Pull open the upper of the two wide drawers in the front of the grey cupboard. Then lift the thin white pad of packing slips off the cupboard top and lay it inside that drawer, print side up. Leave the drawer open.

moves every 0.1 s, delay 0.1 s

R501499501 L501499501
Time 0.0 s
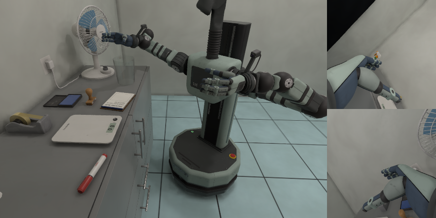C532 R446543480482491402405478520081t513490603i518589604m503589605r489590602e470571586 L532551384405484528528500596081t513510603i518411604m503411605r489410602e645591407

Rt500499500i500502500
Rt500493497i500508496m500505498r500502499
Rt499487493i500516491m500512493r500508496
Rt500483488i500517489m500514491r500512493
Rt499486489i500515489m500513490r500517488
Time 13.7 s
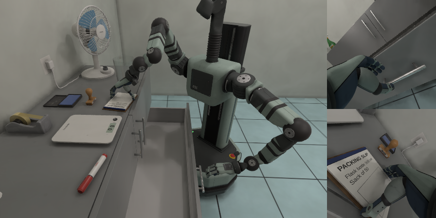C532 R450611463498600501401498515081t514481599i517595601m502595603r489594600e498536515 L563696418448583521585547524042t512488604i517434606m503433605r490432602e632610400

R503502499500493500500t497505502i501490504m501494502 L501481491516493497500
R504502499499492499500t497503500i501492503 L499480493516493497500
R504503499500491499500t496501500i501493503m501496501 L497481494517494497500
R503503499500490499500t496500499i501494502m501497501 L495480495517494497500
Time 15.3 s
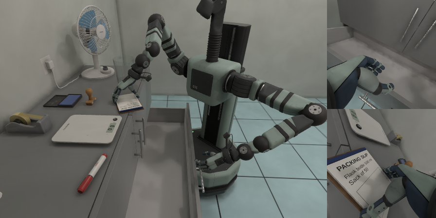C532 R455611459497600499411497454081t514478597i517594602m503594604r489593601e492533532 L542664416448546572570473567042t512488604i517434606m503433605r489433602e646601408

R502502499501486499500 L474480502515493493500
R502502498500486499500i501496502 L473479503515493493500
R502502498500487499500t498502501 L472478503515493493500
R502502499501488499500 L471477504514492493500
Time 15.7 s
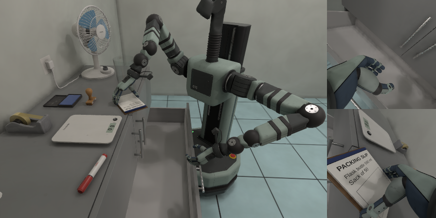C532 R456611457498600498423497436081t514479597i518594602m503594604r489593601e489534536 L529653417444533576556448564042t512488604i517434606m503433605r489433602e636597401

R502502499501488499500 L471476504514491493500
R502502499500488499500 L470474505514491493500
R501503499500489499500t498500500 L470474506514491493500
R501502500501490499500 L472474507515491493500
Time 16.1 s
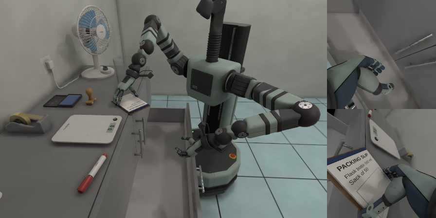C532 R457611456498600498433497426081t514479598i518594602m503594604r489593601e486536540 L517643419438525575543432559042t512488604i517434606m503433605r489433602e624591396

R501502500501490499500 L473474507515491493500
R501502500501491500500i500496501 L475474508514491493500
R500502500501492500500t499500499 L476474511514491493500
R500502500501493499500 L477475512514491493500
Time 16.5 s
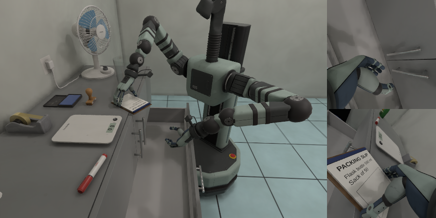C532 R457611456498600498443497418081t514478597i517593602m503594604r489593601e485537542 L505632422430516570527416547042t512488604i517434606m503433605r489433602e613583393

R501502500500494499500 L478476512514491493500
Rt498504502i501496502 L480476513514491492500
Rt498508504i501494503m500498501r500499500 L482477514514491491500
Rt498509505i501493503m501497501 L483478515513491492500e478488502
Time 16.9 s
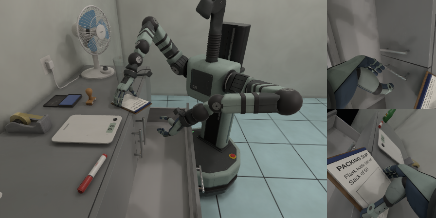C532 R457611456499600497447497415081t514480598i518594602m503594604r489593601e484537543 L496622427423511563511405531042t512488604i517434606m503433605r489433602e603576394

R500502501t498506502m501497500 L484479516513491491500
Rt498503501i500494502m501497500 L486481516513492491500
Rt498502500i500495502m500498500 L488482516512493492500
Rt497500500i500495502r501500500 L491486513509494493500
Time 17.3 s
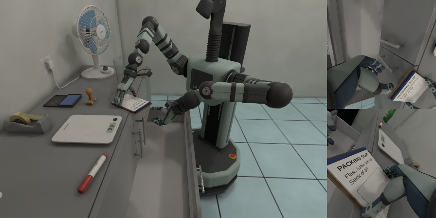C532 R457611456499600498447497415081t514481598i518595602m503594603r489593600e484537542 L490613434417511555495401512042t512488604i517434606m503433605r489433602e594571396

Rt497500499 L494490509506495495500
Rt498499499i500495502 L497494505503497497500
Rr500501500 L500498502
hold
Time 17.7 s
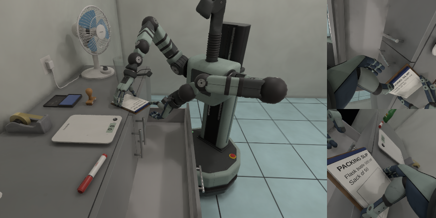C532 R457611455499600497447497415081t513478597i517594602m503594603r489594600e484537542 L488611436415512551489401506042t512488604i517434606m503433605r489433602e591568397

Rt499500500r499500500
Ri500497501m500499501
Ri500499500r500499500
R500501501t500500499i500501500m500501500r501501500
R500500501t499499499m500501499r501502499
R500498501t500499499i500501500m500501499
R500487501t500498499i500501499m500502499r500502499
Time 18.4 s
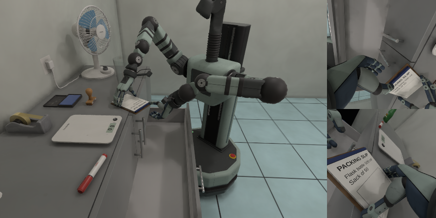C532 R457611456499600498447498415081t513478596i517596601m503595602r490595600e484537542 L488611436415512551489401506042t512488604i517434606m503433605r489433602e591568397

R501475502t500497498i500503498m500504498r500504498
R502468505496500503500t500494496i500508494m500509493r500508495e506496515
R501466509492500505500t500493495i500513490m500511492r500511492
R499470512488500507500i500514489m500511492
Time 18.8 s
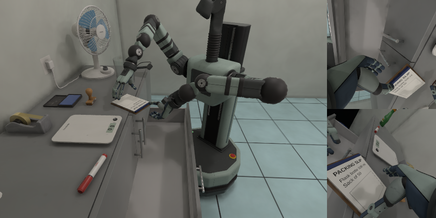C532 R457598457495600492448491415081t513471592i517602598m503603597r490603595e487535549 L488611436415512551489401506042t512488604i517434606m503433605r489433602e591569397

R499475514486500508500t500497496i500507492m500507494r499507494e497507534 L499499501500501500500
R500478514486500509500t500499498i500504496r499505496e491514535 L492499504500503500500
R500479514486500509500i500502498e489518534 L484499507500504500500
R500480514486500509500e488520532 L480499509500504500500
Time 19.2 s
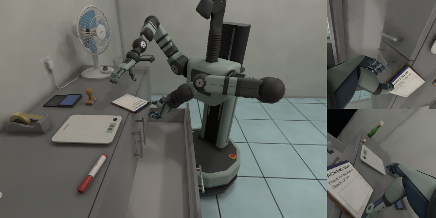C532 R456588462482594471451466420081t513469589i517610590m503610591r489611588e484540565 L484610437417512555490401507042t512488604i517434606m503433605r489433602e587568398

R501479514485500509500e488523530 L481499510500504500500
R501480513486500508500e488526526 L483500510
R500482512487500508500e488526522 L485500510
R500485510490500507500e490522517 L487501510
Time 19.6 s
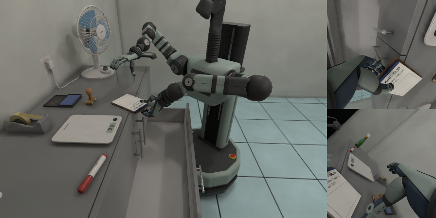C532 R456578468470581450457442431081t513469589i517610590m503610591r489611588e479551577 L475610442419512558490401507042t512488604i517434606m503433605r489433602e579568400

R501489507493500505500e493516511 L489501509
R501495503496500502500 L495501505
R501498501
hold
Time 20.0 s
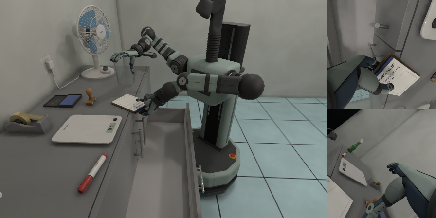C532 R455576469467578446459437434081t513469589i517610590m503610591r489611588e478556580 L473611444419512557490401507042t512488604i517434606m503433605r489433602e575567401

L501499500
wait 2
R501499499
R502499498
hold
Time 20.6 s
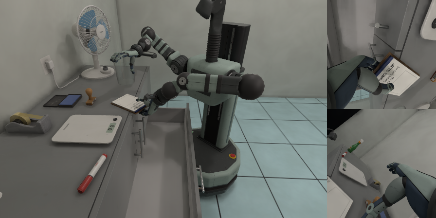C532 R456576468467578446459437434081t513469589i517610590m503610591r489611588e478555580 L473611444419512557490401507042t512488604i517434606m503433605r489433602e575567401

hold
R501500500
hold
Lt500497500i500503500m500503500r500503500
Lt500495500i500505500m500505500r500505500
Li500506500m500505500r500505500
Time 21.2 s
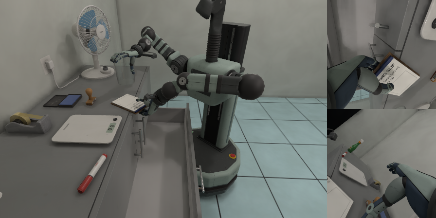C532 R456576468467578446459437434081t513469589i517610590m503610591r489611588e478555580 L473611444419512557490401507037t512486604i517436606m504436605r489435602e575567401

Lt500496500i500506500m500505500r500505500
Lt500496500i500506500m500505500r500505500
Li500506500m500505500r500506500
Lt500497500i500506500m500505500r500506500
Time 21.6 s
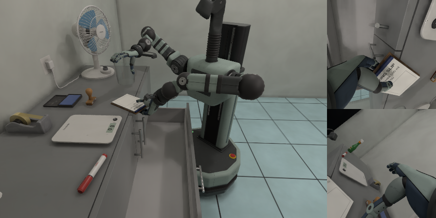C532 R456576468467578446459437434081t513469589i517610590m503610591r489611588e478555580 L473611444419512557490401507024t513481604i517445606m504443605r489443602e575567401

Lt500497500i500506500m500505500r500506500
Lt500496500i500506500m500505500r500506500
Lt500496500i500501499m500505500r500506500
Lt500496500i500500499m500505500r500506500
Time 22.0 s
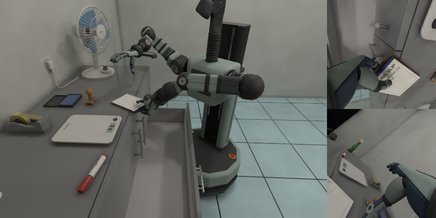C532 R456576468467578446459437434081t513469589i517610590m503610591r489611588e478555580 L473611444419512557490401507015t513477604i517449605m504449605r489450603e575567401

Lt500496500m500505500r500506500
Lt500496500m500505500r500500499
Lt500496500i500499500m500505500
Lt500495500m500501499
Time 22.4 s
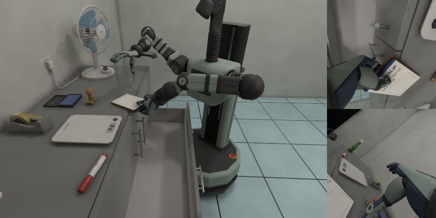C532 R456576468467578446459437434081t513469589i517610590m503610591r489611588e478555580 L473611444419512557490401507010t513473605i517448605m503453606r489451602e575567401

Lt500494498i500503499m500503498r500501500
Lt502481493i500511497m500507496r501502499
Lt504471485i499517493m501513494r501504499
L501495500t504469482i499517492m501514492r501505498
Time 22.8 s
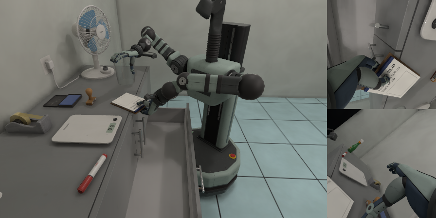C532 R456576468467578446459437434081t513469589i517610590m503610591r489611588e478555580 L473611444419512557490401507005t513469604i517451604m504452606r490452602e575567401

L501486500i499518492m501515492r500504499
L501479500t504470483
L501475500i500519491
L501475500t501470482
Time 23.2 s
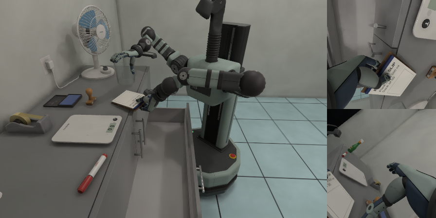C532 R456576468467578446459437434081t513469589i517610590m503610591r489611588e478555580 L473602444419513557490401507003t516469604i520452604m501455605r490455601e576564403

L501477500
L502484501
L501491500
Lt500469482
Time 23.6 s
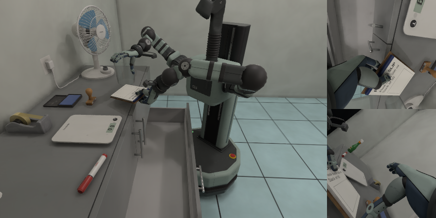C532 R456576468467578446459437434081t513469589i517610590m503610591r489611588e478555580 L473596444419513557490401507003t516469603i520452604m501455605r490456601e577560404

hold
hold
hold
Lt499469482m503513493
L502500500
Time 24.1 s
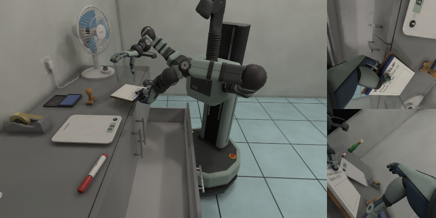C532 R456576468467578446459437434081t513469589i517610590m503610591r489611588e478555580 L473596444419513557490401507003t516469603i520452604m502455605r490455601e576560404

hold
Lt498469482m498512494
hold
hold
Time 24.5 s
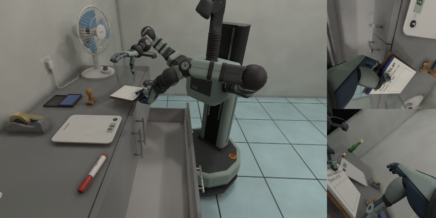C532 R456576468467578446459437434081t513469589i517610590m503610591r489611588e478555580 L473597444419513557490401507003t514469603i519452604m501455605r490455601e577561404

L514498496500498500500m504514491
L527498490500496500500
L537497485500494499500
L542498483499493499500
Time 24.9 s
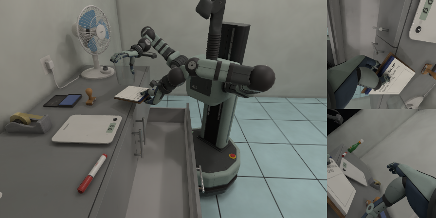C532 R456576468467578446459437434081t513469589i517610590m503610591r489611588e478555580 L483596440416513553488401507003t514469603i519452604m502455605r490455601e587561401

L544498483499493498500t499469482m502514492
L544498483499493498500
L543499482499492498500m501513493
L542502481499491497500e538512498
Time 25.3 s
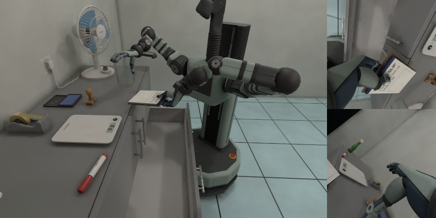C532 R456576468467578446459437434081t513469589i517610590m503610591r489611588e478555580 L504596430410517540484402507004t514470604i519454604m507454605r490454601e606563399

L537510480499490495500m499511495
L531520478499488493500t499467482m496510496
L520529478499486491500
L509535479499486490500t501468482i497515492m498512493r501503499
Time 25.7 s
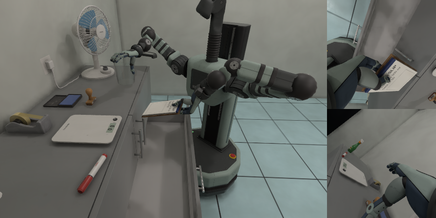C532 R456576468467578446459437434081t513469589i517610590m503610591r489611588e478555580 L515605421407526525474404505004t512470604i519454604m504453606r489453602e616568399

L503539480500486489500m501514492
L501539480500486489500
L500539481499486489500m503514492
L499540481499486489500t502467482m504515491
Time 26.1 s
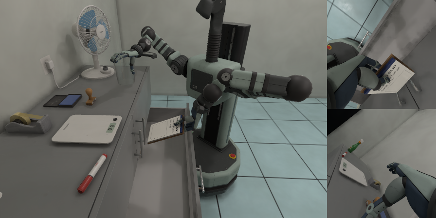C532 R456576468467578446459437434081t513469589i517610590m503610591r489611588e478555580 L515623412409542505458409498004t512471604i519454604m501455605r490454601e609568398

L498542481499486489500e470506495
L497543481500487489500m503514492
L495544482500489490500
L492543483500490491500
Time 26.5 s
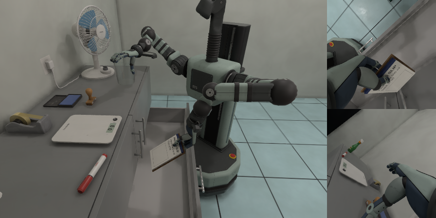C532 R456576468467578446459437434081t513469589i517610590m503610591r489611588e478555580 L514643402418557488444418489004t512471604i519454603m502455605r490454601e596571396

L489544484500492492500
L485544485500495493500
L483545486500497494500
L481544488500499496500
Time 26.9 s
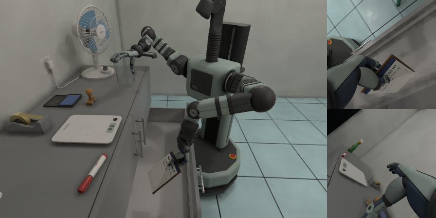C532 R456576468467578446459437434081t513469589i517610590m503610591r489611588e478555580 L507666394428567482436425483004t512471604i519454603m502455605r490454601e580578396

L481542489501500497500
L481542489501500497500
L482540492501500497500
L485537495
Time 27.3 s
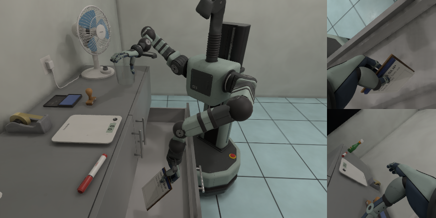C532 R456576468467578446459437434081t513469589i517610590m503610591r489611588e478555580 L499682391431570483432429482004t512471604i519454603m502455605r490454601e565590400

L488533497t503467482m503515492
L491530499
L492527500
L493526501499500501500
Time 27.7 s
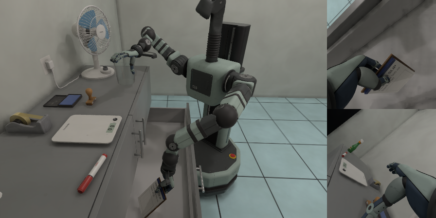C532 R456576468467578446459437434081t513469589i517610590m503610591r489611588e478555580 L494696390431570483432429482004t512471604i519454603m502455605r490454601e558600404

L496526501499500502500
L499526502499500503500
L506523502499500505500
L512521504498500506500
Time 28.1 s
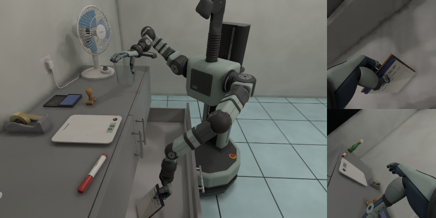C532 R455576468467578446459437434081t513469589i517610590m503610591r489611588e478555580 L493708391428567482435426483004t512471604i519454603m502454605r490454602e557609405

L514519504498499507500
L512520504499500507500
L510519502499500506500
L508519502499500504500t505468482i498516492r500504498
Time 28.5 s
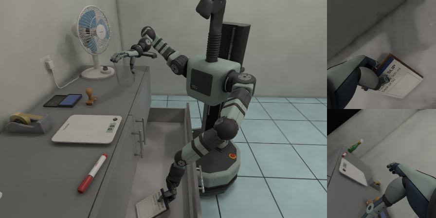C532 R456576468467578446459437434081t513469589i517610590m503610591r489611588e478555580 L498717392422559480443419485004t511470603i519453604m502454606r490452602e564615403

L507518502499500503500
L506515502500500502500
L504509501500500501500t505470484i501517492m502517489r500506497
hold
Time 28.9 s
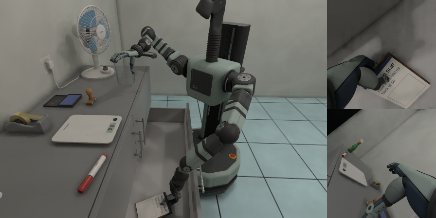C532 R456576468467578446459437434081t513469589i517610590m503610591r489611588e478555580 L500723392420556479446417486004t511468603i515451604m503453607r489451602e565620403

hold
Lt505471485i502516492m501516490
Lt503478490i502513495m500512493r501505498
L502500501501500497500t501492498i502504499m501504498r500502499
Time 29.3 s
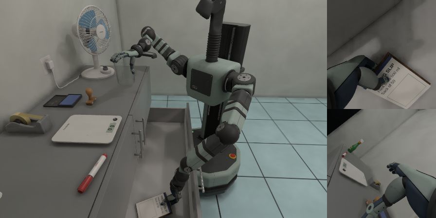C532 R456576468467578446459437434081t513469589i517610590m503610591r489611588e478555580 L500723392420556479446417486004t511468603i513451604m502453607r489451602e565620403

L503500501502500493500t501500500i501500500m502500500r500499500
L502500501503500490500t501501500m501500500
L503501501504500487500i499500499m500500499r500500499
L506501501504500485500t500499499i499499499m500499499r500499500
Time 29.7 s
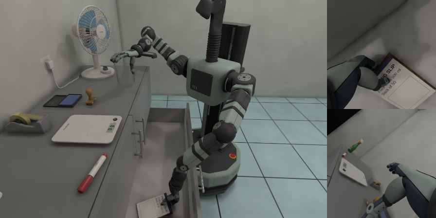C532 R456576468467578446459437434081t513469589i517610590m503610591r489611588e478555580 L502724393428567481435425483010t511473604i514449605m504451607r488450603e560619406

L508499502504500485500t500500499i499498500m501497500r500497500
L508499503504500485500t501503499i500493500m501493499r501492500
L507499502504500486500t502507500i501489500m500489499r501491499
L507498502503500488500t502511501i503485500m500489499r501491500
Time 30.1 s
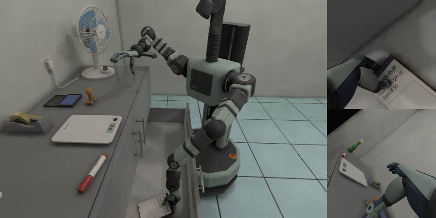C532 R456576468467578446459437434081t513469589i517610590m503610591r489611588e478555580 L505724394444582486421442479023t512478603i514442605m504443606r489442602e552620413

L507497502502500490500t502513501i502488500m500490499r500490500
L508497503502500493500t500511501i501490501m500490500r500488500
L510498503502500495500t500506501i501496501m500493500r500490499
L511498502t500502500i501499500r500495500
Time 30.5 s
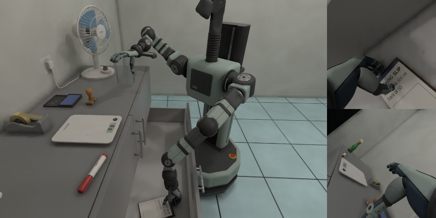C532 R456576468467578446459437434081t513469589i517610590m503610591r489611588e478555580 L509724395454588489415453478050t513492605i516428606m504431606r489429602e548621417

L509495503i501502500r501500500
L503486502499500501500r500502500
L497477501499500502500
L494469500499500503500
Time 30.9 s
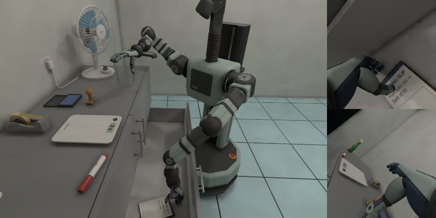C532 R456576468467578446459437434081t513469589i517610590m503610591r489611588e478555580 L510718395453588488415452478049t513491604i517429605m504429606r489429602e551615412

L492463501500500503500
L492461501500500503500
L493461501499500503500
L494459500499500503500
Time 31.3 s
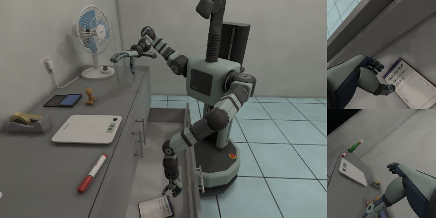C532 R456576468467578446459437434081t513469589i517610590m503610591r489611588e478555580 L507702396449585487418448479049t513491604i517430605m504429606r489429602e554602406

L496458500500500503500
L499457501500500503500
L503456500499500503500
L505455500499500503500e521475490
